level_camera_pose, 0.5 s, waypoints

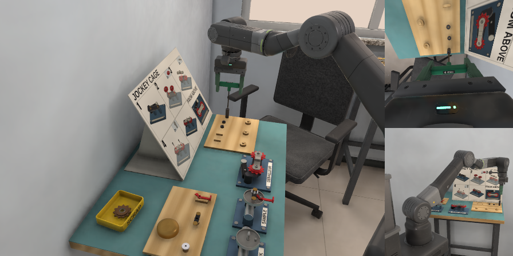R 142 506 1083, 1 100 0, -97 1 26, 75. Base. Camera 635, 0 53 85, 100 -1 0
R535626521501600500403501526075 B500500500

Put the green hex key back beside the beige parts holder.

R535628521501600500403501526065
